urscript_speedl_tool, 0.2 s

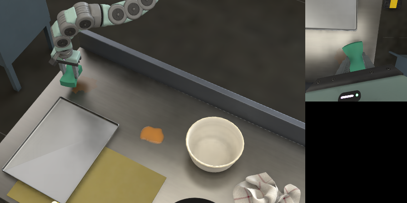R -375 1662 1249, 0 100 0, -97 0 25, 42. Base. Camera 1729, -1 83 55, 100 1 0

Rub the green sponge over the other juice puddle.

speedl(in_tool([0.000, 0.000, 0.000, 0.00, 0.00, 0.00]), a=5)
rq_move(162)
set_base([0.000, 0.000, 0.00])
